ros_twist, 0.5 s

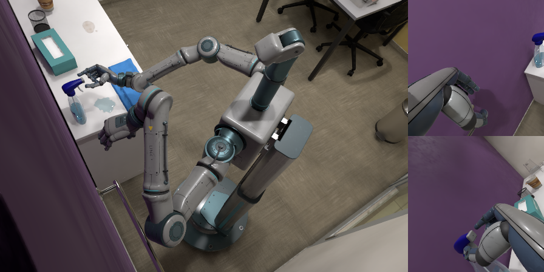R 710 176 1036, 31 95 1, 93 -31 18, 22, tips 16 19 122, 15 76 123, 6 35 84, -8 31 75, -18 30 68. L 346 360 1227, 0 0 -100, -73 -68 0, 44, tips 16 -20 121, 21 -78 123, 4 -80 122, -12 -83 120, -28 -86 105. Camera -8 662 2075, 15 -48 -87, -83 -54 15

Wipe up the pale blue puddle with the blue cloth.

right_twist: {linear: {x: 0.000, y: 0.000, z: 0.000}, angular: {x: 0.00, y: 0.00, z: 0.00}}
right_gripper: {position: 0.022}
right_thumb: {thumb_x: 0.000, thumb_y: 0.000, thumb_z: 0.000}
right_index: {index_x: 0.000, index_y: 0.000, index_z: 0.000}
right_middle: {middle_x: 0.001, middle_y: 0.002, middle_z: 0.005}
right_ring: {ring_x: 0.000, ring_y: 0.001, ring_z: 0.003}
right_little: {little_x: -0.001, little_y: 0.003, little_z: 0.005}
left_twist: {linear: {x: 0.000, y: 0.000, z: 0.000}, angular: {x: 0.00, y: 0.00, z: 0.00}}
left_gripper: {position: 0.055}
left_thumb: {thumb_x: 0.000, thumb_y: 0.000, thumb_z: 0.000}
left_index: {index_x: 0.000, index_y: 0.000, index_z: 0.000}
left_middle: {middle_x: 0.000, middle_y: -0.002, middle_z: 0.000}
left_ring: {ring_x: 0.000, ring_y: 0.000, ring_z: 0.000}
left_little: {little_x: 0.000, little_y: 0.007, little_z: 0.002}
